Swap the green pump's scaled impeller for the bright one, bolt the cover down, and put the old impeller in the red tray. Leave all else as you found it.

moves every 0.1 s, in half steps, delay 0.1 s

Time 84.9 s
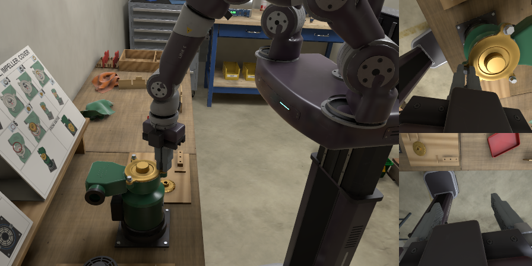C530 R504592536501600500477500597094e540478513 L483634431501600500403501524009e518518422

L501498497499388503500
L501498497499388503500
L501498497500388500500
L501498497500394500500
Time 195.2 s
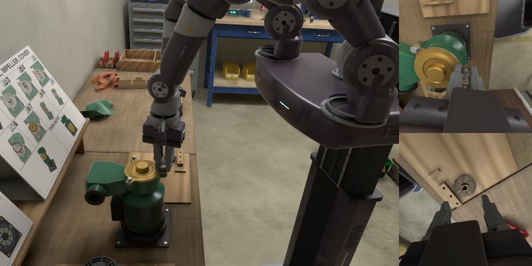C530 R479661515500600500406500535060e496536512 L483634431500600500600500503017e519517422

L501498497500386500500
L502498499500386500500
L504498499500388500500
L504498499500386500500
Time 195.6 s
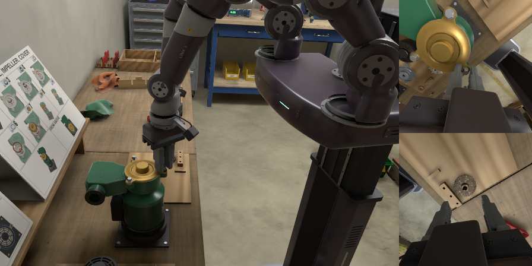C530 R479661515500600500406500535060e496536512 L483634431499600500562500578017e519517422

L502498499500386500500
L502498499500386500500
L503498497500386500500
L503498497500388500500
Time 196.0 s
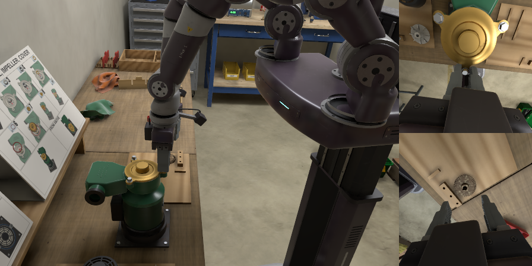C530 R479661515500600500406500535060e496536512 L483634431500600500490500600017e519517423

L502498499500388500500
L502500499500388500500
L502500499500388500500
L504498499501386502500
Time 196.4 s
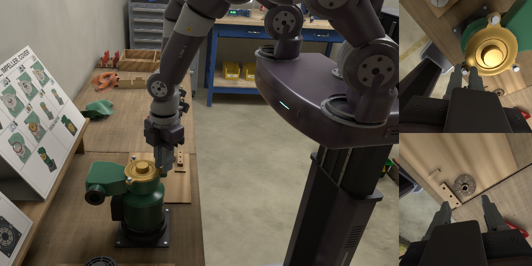C530 R479661515500600500406500535060e496536512 L483634431500600500418500557017e519518423

L503498497501386502500
L501498497500386500500
L502498499500388500500
L502498499500412500500
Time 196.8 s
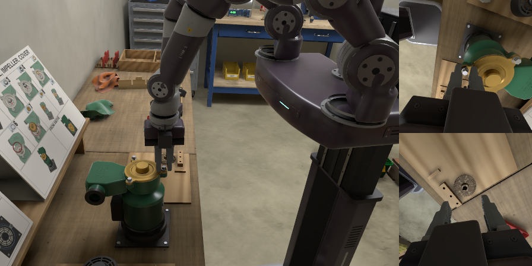C530 R479661515500600500406500535060e496536512 L483634430500600500407500463017e519518422

L504498499500458500500
L504498499500490500483
hold
hold
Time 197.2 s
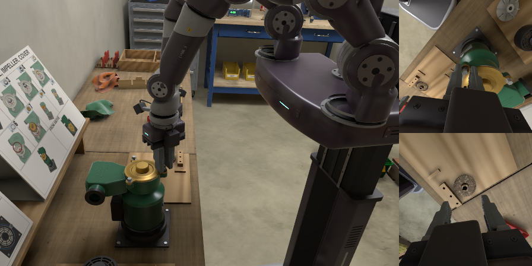C530 R479661515500600500406500535060e496536512 L483634431500600500422500438009e519517422

hold
L502498499500528500500
L502498499500574500500
L502498499501604502500
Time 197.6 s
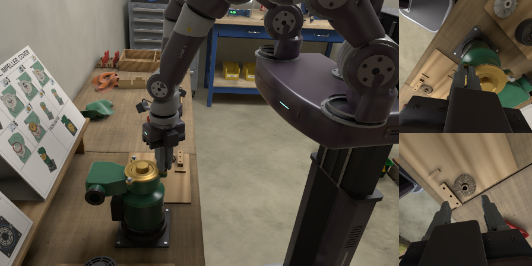C530 R479661515500600500406500535060e496536512 L483634431500600500408500461009e519518422

L502498499501612502500
L502498499500612500500
L502498499500614500500
L502498499502614499500
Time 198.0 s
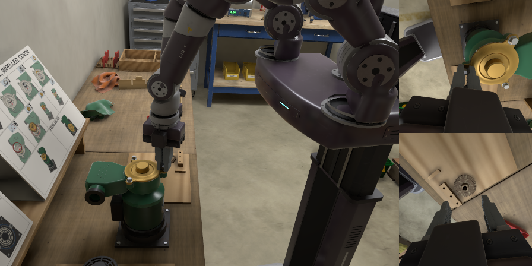C530 R479661515500600500406500535060e496536512 L483634431500600500411500545009e519517423

L502498499502612499500
L502498499500612500500
L502498499500614500500
L502498499500612500500
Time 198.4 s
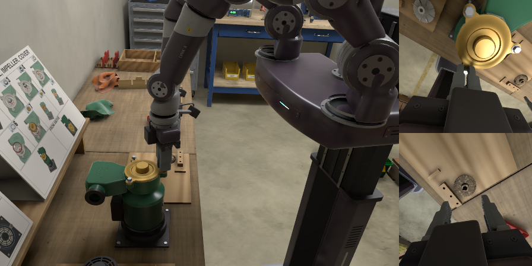C530 R479661515500600500406500535060e496536512 L483634431500600500477500597009e519518422

L502498499500612500500
L502498499502614499500
L502500499502614499500
L501500497500614500500
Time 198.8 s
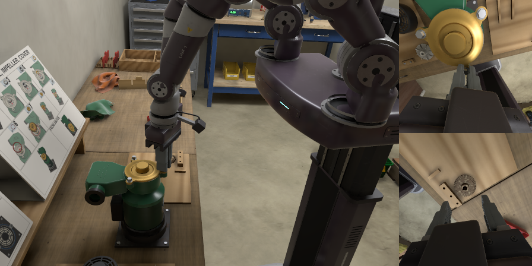C530 R479661515500600500406500535060e496536512 L483634431500600500559500581009e519518422

L501500497501614502500
L501500497501614502500
L501500497500614500500
L501500497500612500500
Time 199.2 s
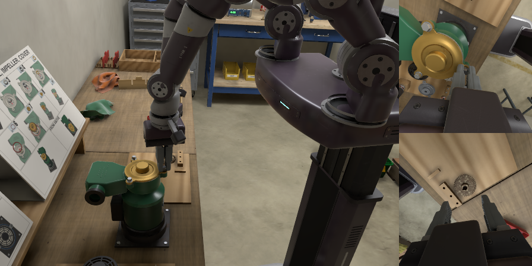C530 R479661515500600500406500535060e496536512 L483634431500600500600500506009e519518422

L501500497501612502500
L501500497501614502500
L501500497500614500500
L501500497500614500500
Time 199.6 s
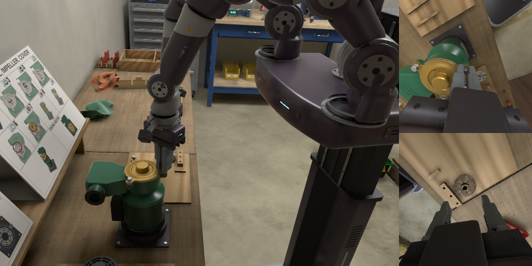C530 R479661515500600500406500535060e496536512 L483634431500600500569500427009e519518422

L501500497502612499500
L501500497502588499500
L501500497501542502500
hold
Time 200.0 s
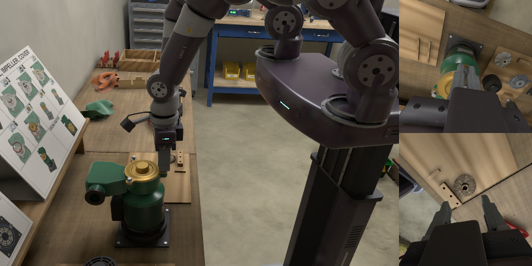C530 R479661515500600500406500535060e496536512 L483634431500600500514500401009e519518422

hold
L501500497500498500514
L501500497500498500508
hold
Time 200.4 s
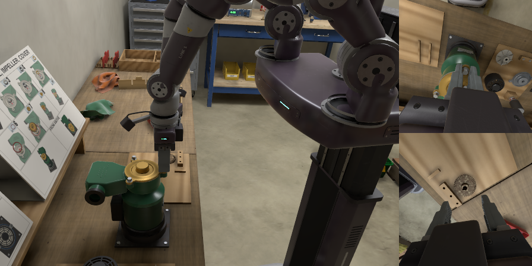C530 R479661515500600500406500535060e496536512 L483634430500600500514500401023e518518422

L504498499
L504498501500492500500
L504498499500452500500
L504498499500408500500
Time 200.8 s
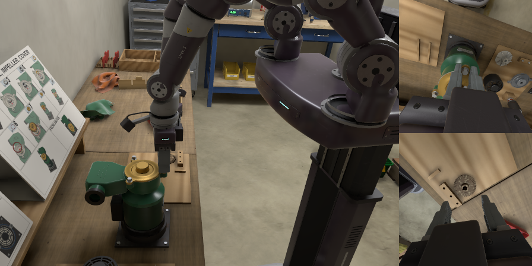C530 R479661515500600500406500535060e496536512 L483634431500600500530500405017e519518422

L502498499500390500500
L501498497498386501500
L501498497498386501500
L504498499500388500500
